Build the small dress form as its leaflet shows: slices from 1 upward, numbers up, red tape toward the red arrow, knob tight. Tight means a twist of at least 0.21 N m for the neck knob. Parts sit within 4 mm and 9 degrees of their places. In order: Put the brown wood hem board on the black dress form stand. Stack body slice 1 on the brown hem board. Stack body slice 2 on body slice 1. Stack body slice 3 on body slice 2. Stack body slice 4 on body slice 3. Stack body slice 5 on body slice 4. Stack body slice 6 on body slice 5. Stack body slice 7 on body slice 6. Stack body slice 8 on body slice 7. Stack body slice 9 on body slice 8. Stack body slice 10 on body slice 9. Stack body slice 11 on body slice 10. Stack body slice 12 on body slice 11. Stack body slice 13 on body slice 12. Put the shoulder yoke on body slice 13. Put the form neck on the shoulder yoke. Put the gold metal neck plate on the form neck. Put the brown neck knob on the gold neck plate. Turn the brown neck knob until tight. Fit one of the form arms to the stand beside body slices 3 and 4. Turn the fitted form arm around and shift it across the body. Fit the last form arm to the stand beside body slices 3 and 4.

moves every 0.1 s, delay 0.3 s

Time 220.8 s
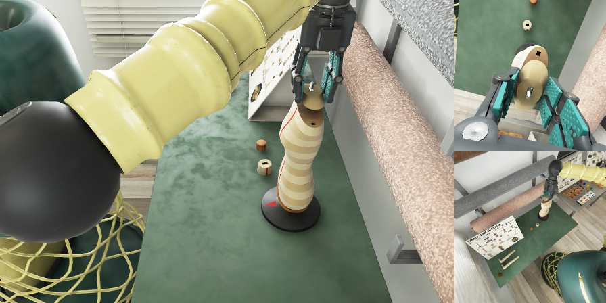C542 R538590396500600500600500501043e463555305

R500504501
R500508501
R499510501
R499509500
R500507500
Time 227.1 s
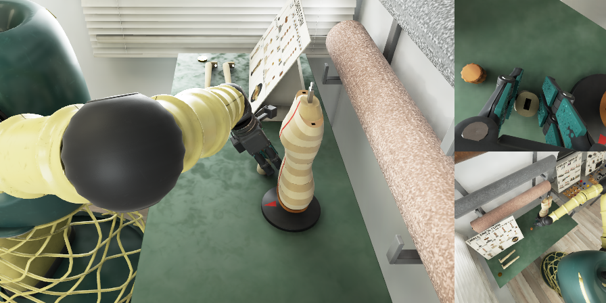C542 R528666429548587513527500404033e475561318

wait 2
R499493500
R499486500
R498478501
R498473501500501500500
R497465501500504500500
R496460501500508500500
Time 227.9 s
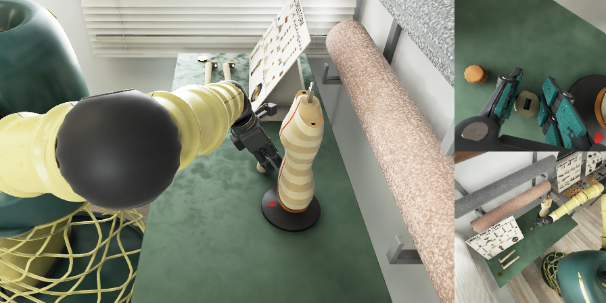C542 R528663429548587513527500404033e473559318

R496458502500514500500
R497459501499518500500e489473515
R497458501499519500500e489473516
R496458500500519500500
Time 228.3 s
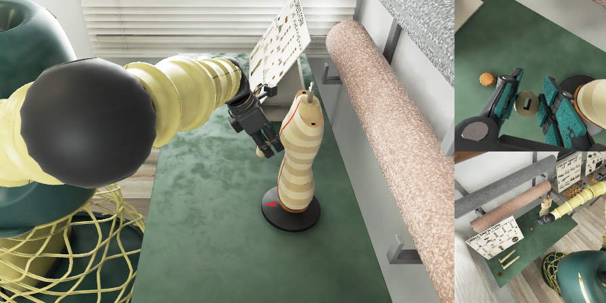C542 R526649429549587511521500402033e468550318

R496457499500520500500
R497458499499520500500
R498457499499520500500
R498458499499520500500
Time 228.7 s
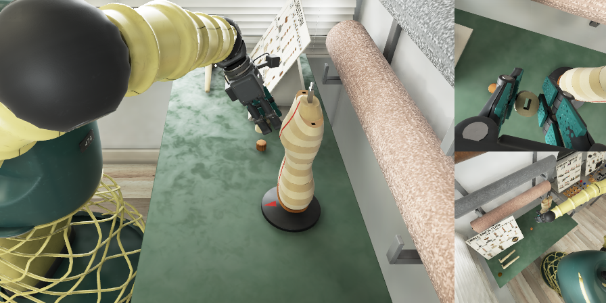C542 R525631430550587497494500400033e463538324

R497458499500520500500
R497458499500519500500
R497457498500519500500e487481517
R498457497499520500500e487482517
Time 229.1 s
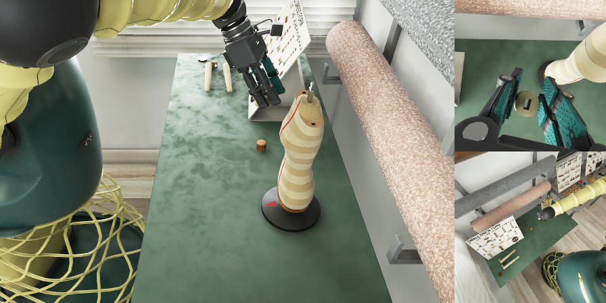C542 R523613429547587483465500406033e456527331

R499458495499520500500
R499458494499519500500
R502459489500519500500
R505462483500519500500
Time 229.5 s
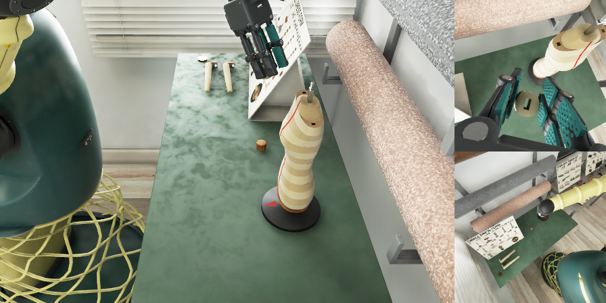C542 R522594428540587470440500420033e450518338

R509469477499520500500
R512475472499520500500
R516485467499519500500
R519495463500519500500e505505495
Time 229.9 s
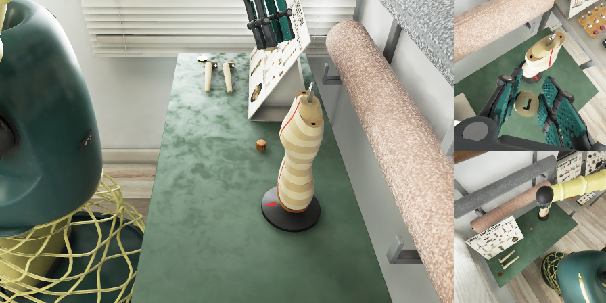C542 R523577423530587460420500440033e444512344

R520502463500519500500e508507494
R519505464499519500500e508507496
R516508468499518499500
R514512473499515499500e503501503
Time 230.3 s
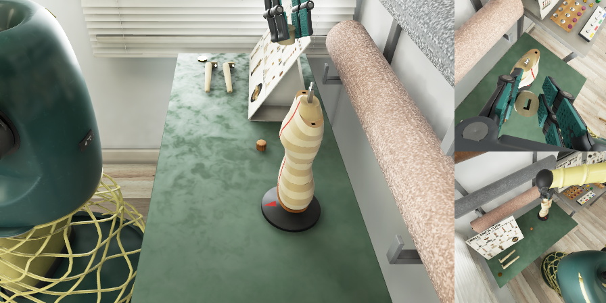C542 R529570409517587454406500466033e443512343

R510515481499511500500e498495510
R505515490500508500500e499496509
R502511497
R501507498500501500500
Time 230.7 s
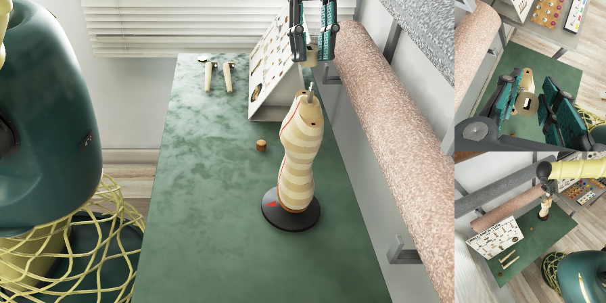C542 R536573395504587450400500492033e446514342

R500504500
hold
hold
hold
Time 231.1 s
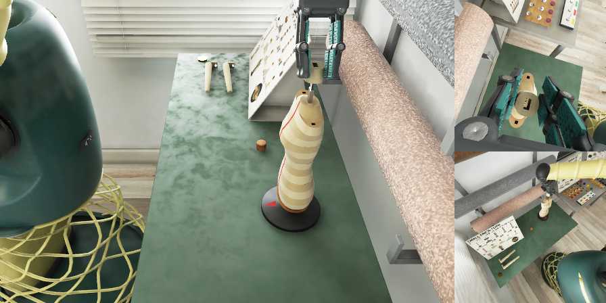C542 R538578392500587450400500499033e446513345

hold
R500500499
R501500498
R501501498
R500502500
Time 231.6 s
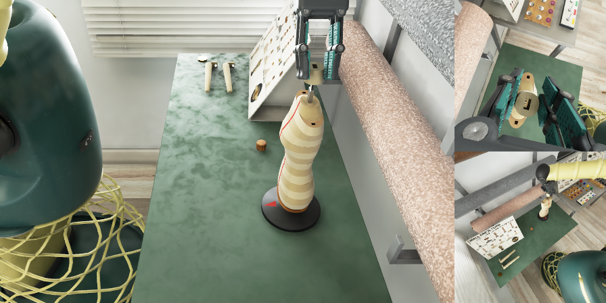C542 R538579392500587450400499499033e446513345

R500504501
R500504500
R500505500
R499505500
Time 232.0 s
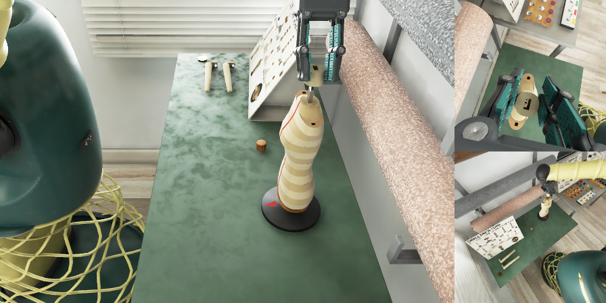C542 R538580392500587450400499499033e446513344

R499504501
R500503501
R500503500
R500503500
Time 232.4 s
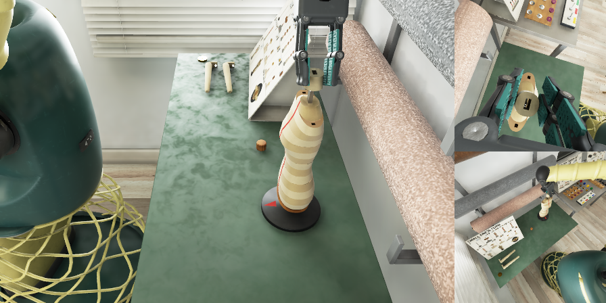C542 R538582392500587450400499499033e447514344

R500503500
R500502500
R500502500
R500503500
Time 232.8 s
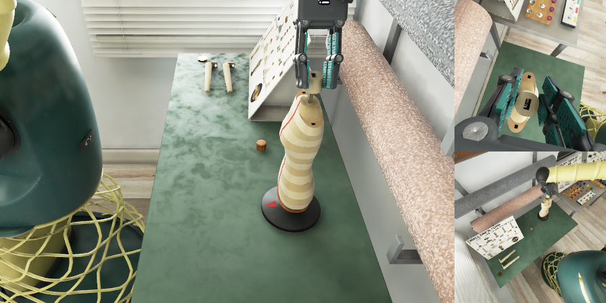C542 R538583392500587450400499499033e447514344

R500504500
R500504500
R500504500
R500505500
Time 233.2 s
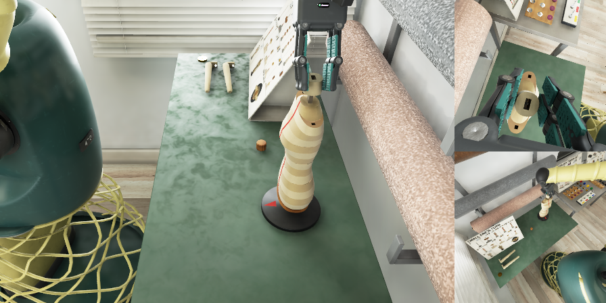C542 R538584392500587450400500499033e447514344

R500506500
R499505500
R499503500
hold
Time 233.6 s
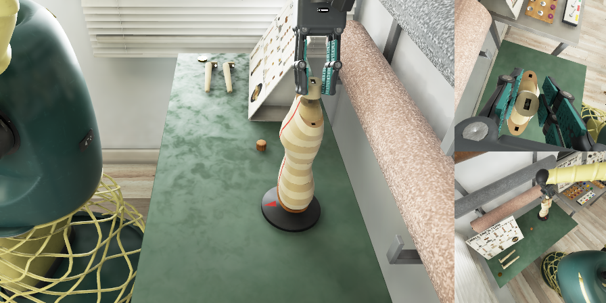C542 R538586392500587450400499499033e448515344

R500500500
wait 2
R500503500
R500505500
R500505500
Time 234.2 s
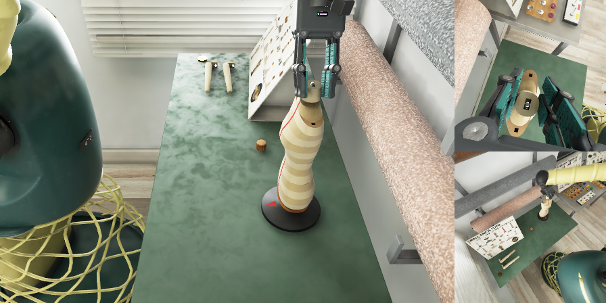C542 R538588392500587450400499499033e448515344

R500504500
R500503500
R500502500
R500501500
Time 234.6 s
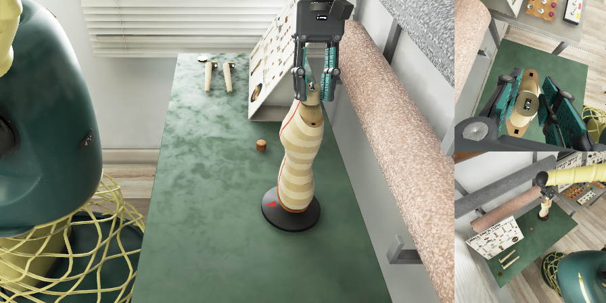C542 R538589392500587450400499499033e449515344

hold
hold
R500500500500500500523
hold
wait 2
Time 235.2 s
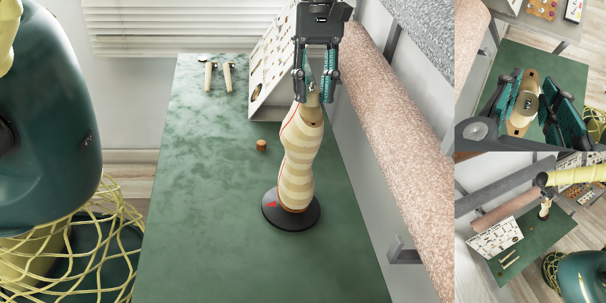C542 R538590392500587450400500499033e449516343

hold
hold
hold
hold
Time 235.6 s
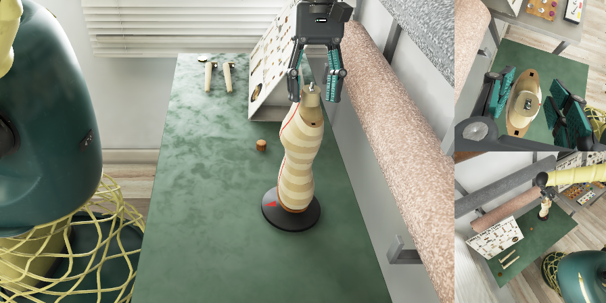C542 R538590392500587450400500499057e449516343

R500494502
R500487504
R499479506
R499473507
R500471508e496495507
R500472509e497496507
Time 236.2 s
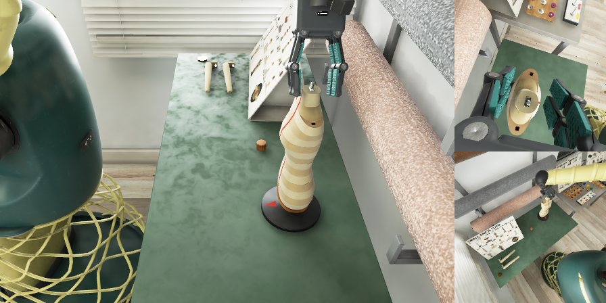C542 R538587393500587450400500499057e448515344

R500478507
R500484504
R500491502
hold
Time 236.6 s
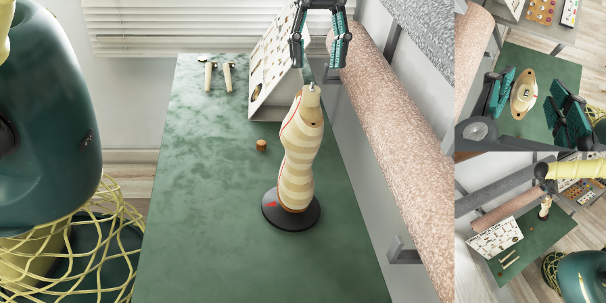C542 R538575396500587450400500499057e446513347

hold
B500500501
B497500507
B491500519
R499499502 B484500533
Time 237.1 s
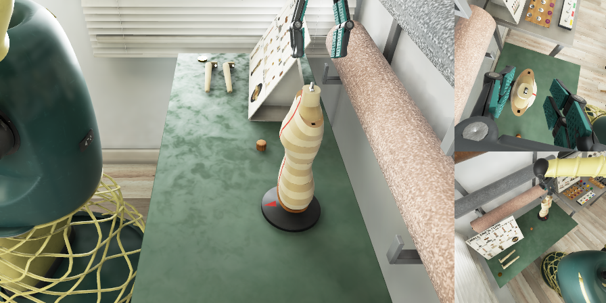C542 R538571397500587450400500499057e446512349

B479499547
R499499502 B474499558
R500500502 B470498566
R499499501 B466498573
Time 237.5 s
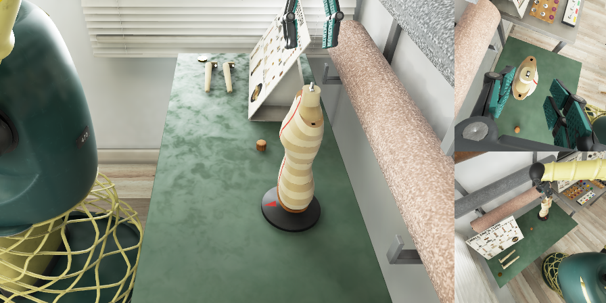C542 R535572409503587450400499493057e446512354

B464497576
B464497576
R500500501 B466497573
B468498568
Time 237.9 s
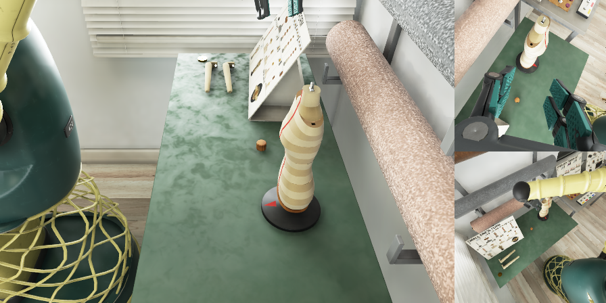C542 R524572446513587452404499473057e448512372

R500500500 B471498560
R500500498 B475498552
B480499540
B486499526
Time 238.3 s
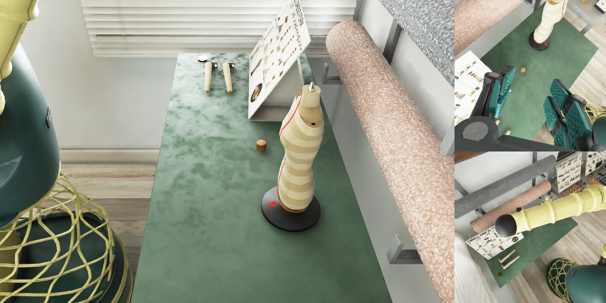C542 R503572481523587456412499453057e445512393

R501500498 B493500513
R502500498
hold
hold
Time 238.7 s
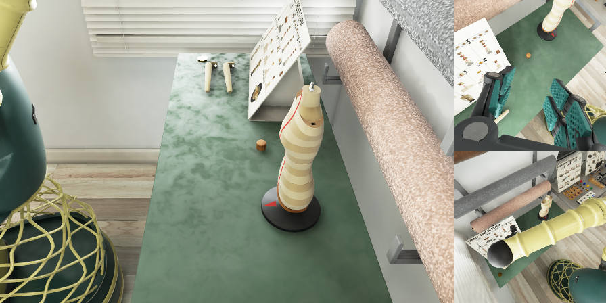C542 R490571496528587458418500443057e440512404

hold
R499503505501496500500
R498507511502492501500
R497510518502487502500
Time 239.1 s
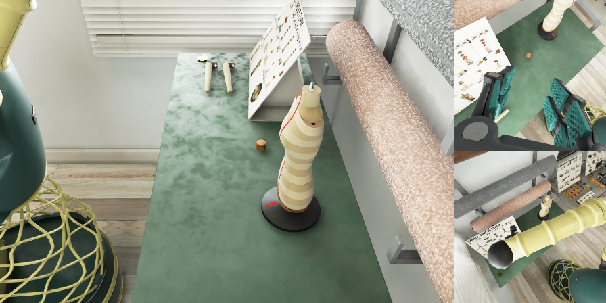C542 R490571496528587459418500443057e440512404

R496513523503484503500
R495517528503482503500
R495519532503482503500
R495520535503481504500
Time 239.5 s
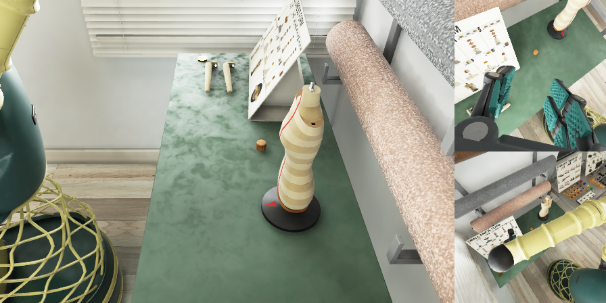C542 R489575502532588465427500432057e442513405

R495521536503481504500
R494522534503482504500
R494522534503482504500
R494522534502481504500
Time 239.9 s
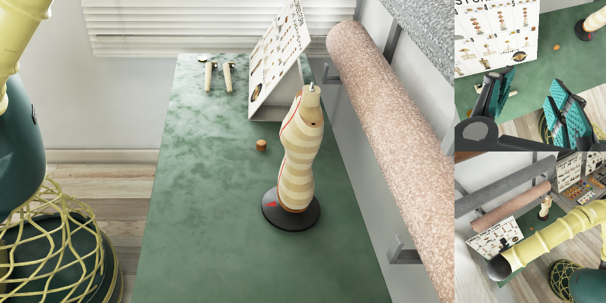C542 R487583515535591478448499415057e446518409

R495523533502481504500
R494525532502482505500
R494525531501482505500
R494526530501482504500
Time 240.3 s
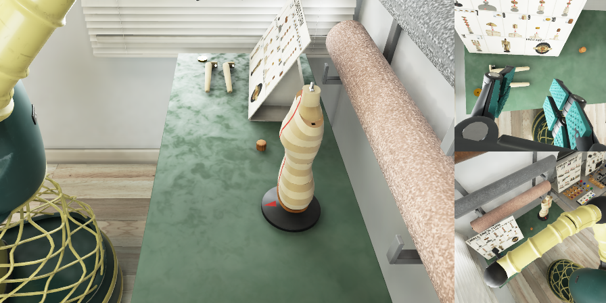C542 R485592530534594490473499404057e452524416

R493527530501482504500
R494527529500481505500
R495528529500481505500
R496529528500482504500
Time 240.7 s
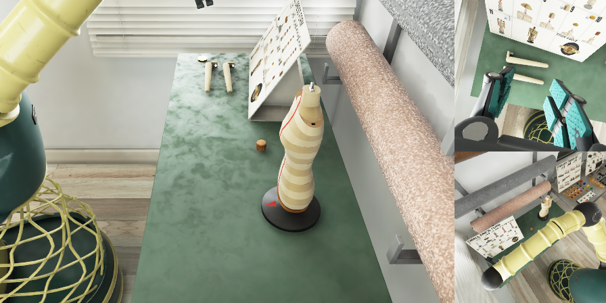C542 R482603543529596499499499400057e458533423

R495529527500482504500
R495529525499482504500
R495531525499482504500
R496532524499482504500
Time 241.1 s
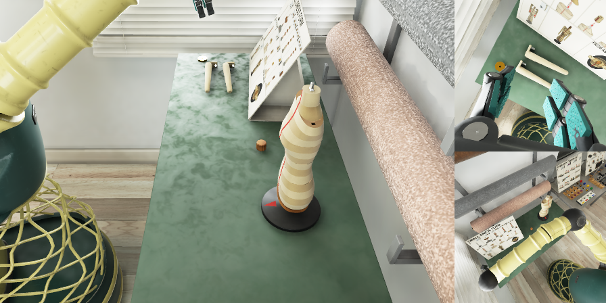C542 R480615556521598505527499404057e463544432

R497532522499482504500
R497534520498482504500
R496535518498482503500
R496536516498482503500
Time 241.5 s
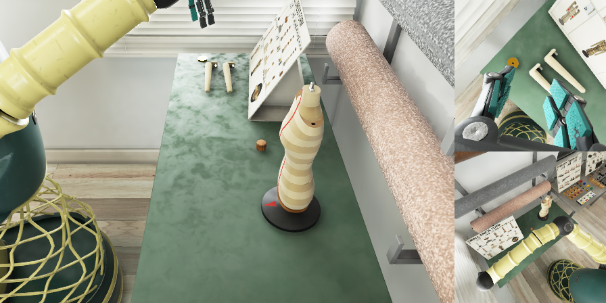C542 R478629566513599507552500414057e466557441

R497535514497482503500
R498534513497482503500
R498531511497482502500
R498525508497483502500
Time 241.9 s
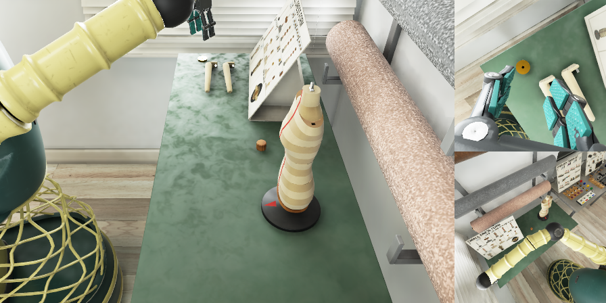C542 R477644574506600506573500432057e468570450

R499518505497485501500
R499512504498489501500
R499507502499493501500
R500503501499497500500
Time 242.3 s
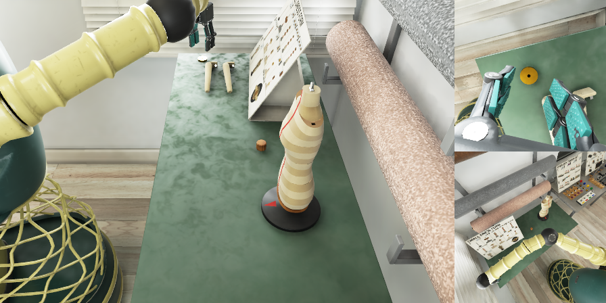C542 R476656578501600502588500453057e468582457

hold
hold
hold
R500504500
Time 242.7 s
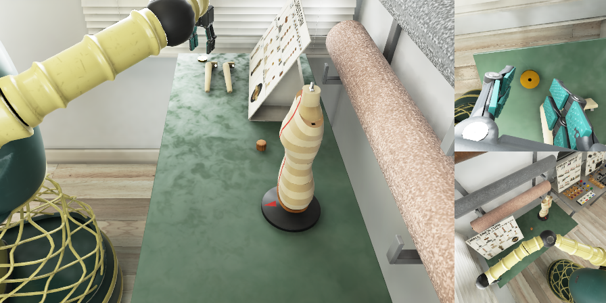C542 R476659579500600500592500461057e467586460

R500509500
R500515500
R500518499
R499517500
R500512500
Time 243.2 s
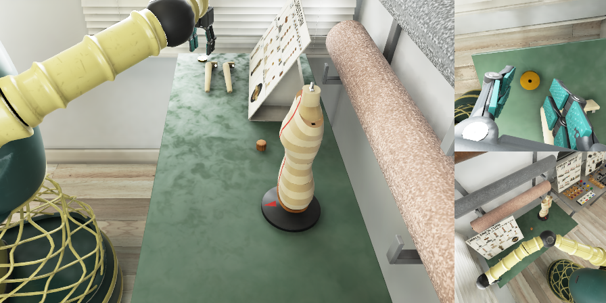C542 R476661579500600500592500461057e467587460

R500507500
R500504500
hold
hold
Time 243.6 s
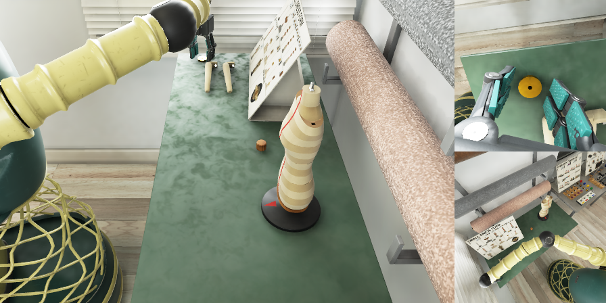C542 R476668579500600500592500461057e467590461

hold
hold
R500500500500499500468
hold
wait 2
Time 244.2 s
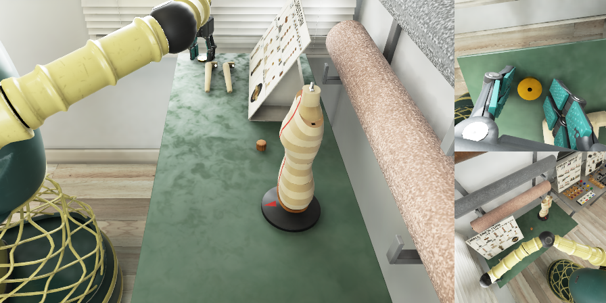C542 R476669579500600500592500461057e468591461

hold
hold
R499492500
R499484500
R499473499
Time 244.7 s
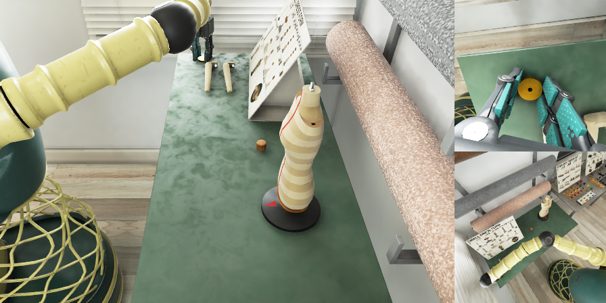C542 R476669579500600500592500462034e468591461

R500466498500499500500
R503459490500498500500
R506457479500498500500
R510458470500497500500
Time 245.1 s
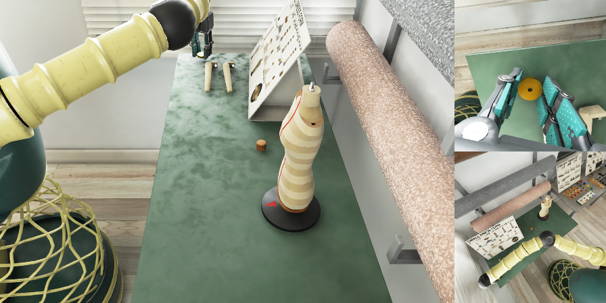C542 R476663579500600500592500462034e467588460

R511463465500497501500
R512468462500497501500
R513470459
R513472457499498501500
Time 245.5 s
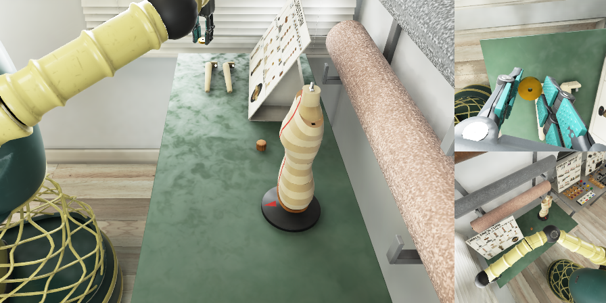C542 R478645571501600500594499465034e470577451

R513474456499497501500
R514476455499497500500
R514475455499497500500
R513475456499497501500
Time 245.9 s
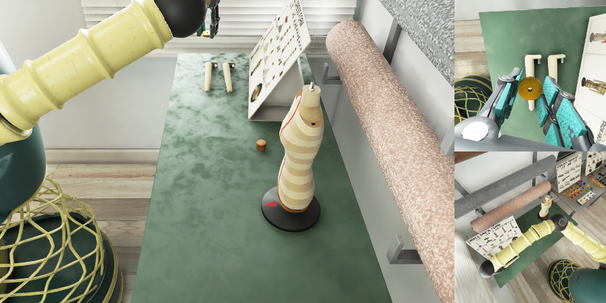C542 R484632554500600501595500468034e476568433

R513476456499497501500
R514476455499497500500
R514476455499497500500
R514476456499497500500
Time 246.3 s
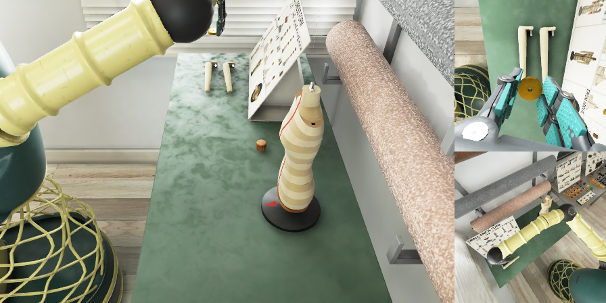C542 R489621535500600501596500473034e479563414

R514476456
R514476455500498501500e501497459
R514476455500497501500e500499459
R515479454499497500500e498498461
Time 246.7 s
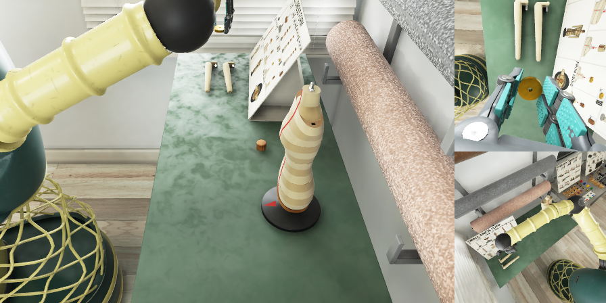C542 R495611516501600501597500477034e480558396

R515479455499497500500
R515478455499497500500
R516479455499497500500
R516481455499497500500
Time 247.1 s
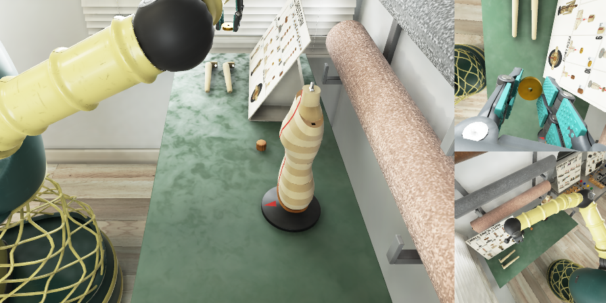C542 R501601496500600501598500481034e480557378

R516481454499497501500
R516481454500497501500
R517482454500498500500e494505467
R518483454499498500500e489498469
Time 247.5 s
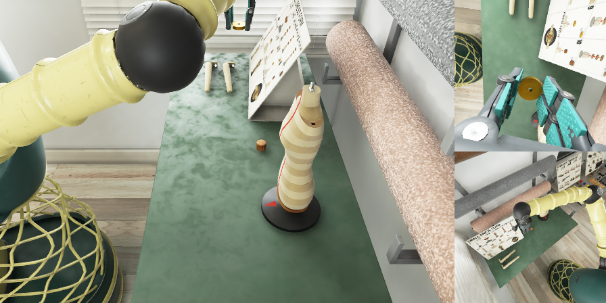C542 R508592477500600500599500485034e477556362

R518483455499497500500e484490471
R517483455499497500500e484492471
R517485454499497499500e482490472
R518487454e482491473
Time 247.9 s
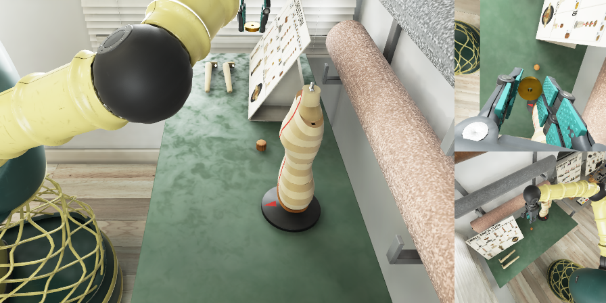C542 R515585456500600501599500489034e474556347

R518486454500498500500e481489475
R519488454500497500500e484494476
R519491453499497500500e485496478
R519495452499497500500e485497478
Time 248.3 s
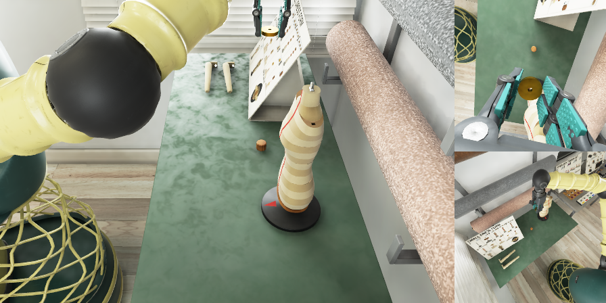C542 R523578436500600500600500493034e466553335

R518498453499497500500e488502478
R516503456499498499500e492510479
R514510463499498499500
R510514473500498500500
